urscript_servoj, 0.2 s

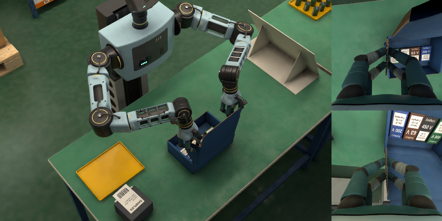R joints 83 39 -80 102 74 -87 -37, 525 -126 1000, 25 4 -97, -14 99 1, 0, tips 19 -7 130, 19 6 130, -19 7 130, -19 -6 130. L joints 76 37 -72 103 -110 93 -35, 519 120 1001, 24 -4 -97, -10 -99 1, 0, tips 19 6 130, 19 -6 130, -19 -7 131, -19 6 130. Torso joints 718. Base. Camera 1189 -815 2500, -47 39 -80, 65 76 -1
servoj([1.4409, 0.6887, -1.3892, 1.7785, 1.2921, -1.5263, -0.6432]) # right
rq_move(255) # right
set_thumb([0.019, -0.007, 0.130]) # right
set_index([0.019, 0.006, 0.130]) # right
set_middle([-0.019, 0.007, 0.130]) # right
set_ring([-0.019, -0.006, 0.130]) # right
servoj([1.3280, 0.6510, -1.2529, 1.7918, -1.9283, 1.6234, -0.6036]) # left
rq_move(255) # left
set_thumb([0.019, 0.006, 0.130]) # left
set_index([0.019, -0.006, 0.130]) # left
set_middle([-0.019, -0.007, 0.131]) # left
set_ring([-0.019, 0.006, 0.130]) # left
set_torso([0.718])
set_base([0.000, 0.000, 0.0000])

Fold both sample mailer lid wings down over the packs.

servoj([1.4466, 0.6417, -1.3959, 1.7666, 1.2614, -1.5745, -0.4595]) # right
set_thumb([0.019, 0.018, 0.115]) # right
set_index([0.019, -0.029, 0.104]) # right
set_middle([-0.019, -0.027, 0.103]) # right
set_ring([-0.019, 0.027, 0.105]) # right
servoj([1.3354, 0.6016, -1.2633, 1.7729, -1.9591, 1.6713, -0.4268]) # left
set_thumb([0.019, -0.019, 0.114]) # left
set_index([0.019, 0.028, 0.104]) # left
set_middle([-0.019, 0.029, 0.103]) # left
set_ring([-0.019, -0.028, 0.103]) # left
